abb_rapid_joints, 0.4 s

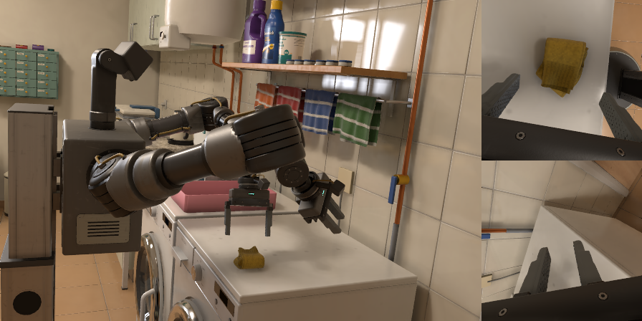R joints 131 53 -118 127 -59 -20 31, 577 -310 1043, 73 9 -68, -51 -59 -63, 32. L joints 108 6 -99 101 -60 17 -86, 455 -56 934, -7 -31 -95, -99 14 3, 107. Torso joints 637. Base. Camera -50 -1242 1375, 36 92 -18, 93 -35 8
T_ROB_R: MoveAbsJ [130.7,52.9,-117.9,126.6,-59.2,-20.4,31.2], vmax, fine, tool0;
T_ROB_R: g_MoveTo 32.0;
T_ROB_L: MoveAbsJ [108.1,5.7,-99.3,101.5,-59.9,17.5,-86.1], vmax, fine, tool0;
T_ROB_L: g_MoveTo 107.3;
Set_torso [636.7];
Set_base [0.0,0.0,0.0];

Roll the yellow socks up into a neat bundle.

T_ROB_R: MoveAbsJ [131.1,54.6,-118.6,126.2,-58.3,-22.6,31.2], vmax, fine, tool0;
T_ROB_R: g_MoveTo 35.0;
T_ROB_L: MoveAbsJ [106.3,1.3,-100.6,98.0,-59.0,15.8,-88.4], vmax, fine, tool0;
T_ROB_L: g_MoveTo 110.0;
